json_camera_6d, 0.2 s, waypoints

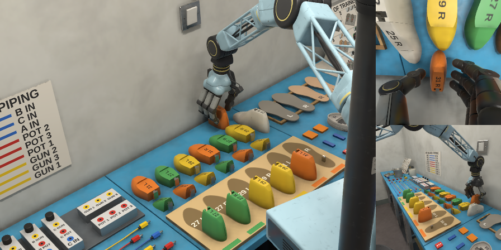R 117 -54 1969, 0 79 62, -76 40 -51, 61, tips 0 -43 176, 30 41 178, 0 41 178, -30 41 178. Camera 1067, -9 -85 -53
{"arm": {"position": [0.117, -0.054, 1.969], "rotation": [0.644, 0.472, -0.602, -0.765, 0.399, -0.506], "gripper": 0.061, "thumb": [0.000, -0.043, 0.176], "index": [0.030, 0.041, 0.178], "middle": [0.000, 0.041, 0.178], "ring": [-0.030, 0.041, 0.178]}}

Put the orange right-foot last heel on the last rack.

{"arm": {"position": [0.118, -0.049, 1.974], "rotation": [0.642, 0.474, -0.603, -0.767, 0.398, -0.503], "gripper": 0.061, "thumb": [0.000, -0.043, 0.176], "index": [0.030, 0.041, 0.178], "middle": [0.000, 0.041, 0.178], "ring": [-0.030, 0.041, 0.178]}}
